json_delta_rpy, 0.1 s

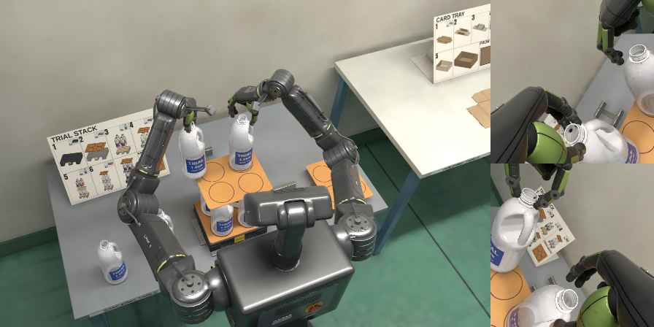R 586 -131 547, 0 4 -100, 83 56 2, 53, tips 15 13 124, 24 80 126, 6 80 125, -10 40 66, -21 39 59. L 592 46 570, 0 -1 -100, -87 49 0, 20, tips 15 -30 124, 23 -65 125, 6 -65 125, -10 -43 56, -22 -41 51. Base. Camera -391 310 1684, 56 -26 -79, -38 -92 4

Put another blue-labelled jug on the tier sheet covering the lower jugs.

{"right": {"position": {"x": 0.6, "y": 1.5, "z": 12.0}}, "left": {"position": {"x": 1.8, "y": -9.7, "z": 3.0}, "rotation": {"roll": 0.2, "pitch": -0.5, "yaw": 0.5}, "grip": 0.05}}
